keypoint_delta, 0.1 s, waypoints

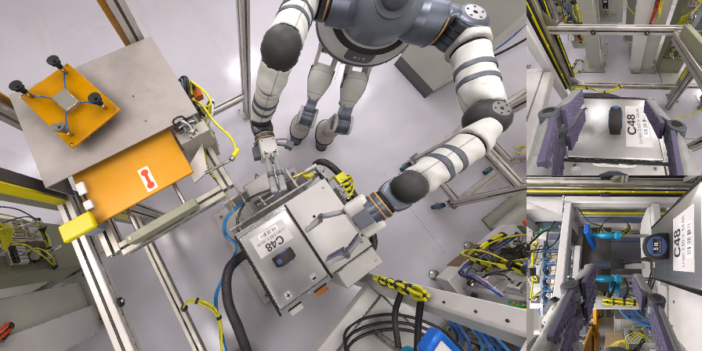R 71 673 165, 21 0 -98, 0 100 0, 45. L 171 595 10, -71 52 -48, -56 0 83, 75. Camera 899, 4 96 29, 100 -5 0

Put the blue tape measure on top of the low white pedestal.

R500545500499500500499500500 L501546499499500501499501501
